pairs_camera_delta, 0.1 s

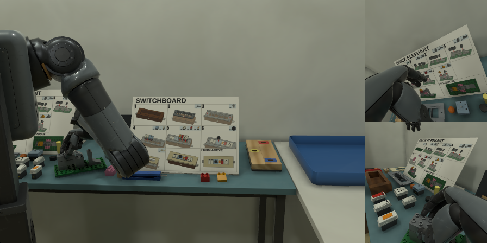R -446 122 1271, -51 86 5, -47 -33 82, 24, tips 17 28 123, 25 67 124, 6 69 125, -14 43 56. L -648 -97 1303, 3 96 27, 38 24 -89, 96, tips 17 13 122, 29 -106 123, 6 -107 125, -18 -107 121. Base. Camera 1286, -3 -96 -27

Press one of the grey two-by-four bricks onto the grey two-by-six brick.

R: position x=-1 y=+2 z=+1 rotation rx=+0.1 ry=-0.1 rz=+0.2 grip=-15 thumb thumb_x=+4 thumb_y=+27 thumb_z=-10 index index_x=-1 index_y=-14 index_z=-4 middle middle_x=+0 middle_y=-15 middle_z=-6 ring ring_x=+0 ring_y=+0 ring_z=+0 | L: position x=+0 y=+0 z=+0 | base forward=+0 left=+0 turn_left=+0.0
